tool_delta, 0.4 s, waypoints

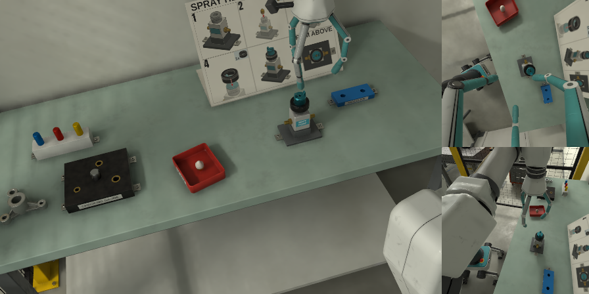R 126 666 833, 0 100 -1, 52 1 85, 89, tips 0 -51 199, 44 25 199, -44 26 199. Base. Camera 1769, -8 73 68, 99 12 0

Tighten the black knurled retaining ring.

done
